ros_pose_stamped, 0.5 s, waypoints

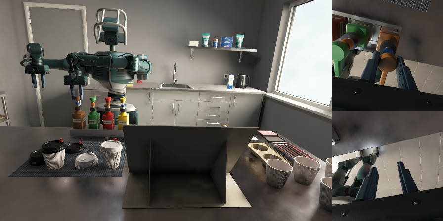R 279 -379 263, 0 0 -100, 1 -100 0, 36. L 365 -134 219, 0 0 -100, 0 -100 0, 31. Base. Camera 1456 287 467, -96 7 -27, 6 100 5
right_pose: {position: {x: 0.2786, y: -0.3792, z: 0.2625}, orientation: {x: 1.000, y: 0.004, z: -0.001, w: 0.000}}
right_gripper: {position: 0.0357}
left_pose: {position: {x: 0.3647, y: -0.1339, z: 0.2188}, orientation: {x: -1.000, y: 0.000, z: 0.001, w: 0.002}}
left_gripper: {position: 0.0307}
base: {forward: 0.0000, left: 0.0000, turn_left: 0.000}

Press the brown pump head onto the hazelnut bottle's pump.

right_pose: {position: {x: 0.2784, y: -0.3792, z: 0.2623}, orientation: {x: 1.000, y: 0.004, z: -0.002, w: 0.000}}
left_pose: {position: {x: 0.3648, y: -0.1339, z: 0.2127}, orientation: {x: -1.000, y: 0.000, z: 0.000, w: 0.002}}
left_gripper: {position: 0.0477}
base: {forward: 0.0000, left: 0.0002, turn_left: 0.000}
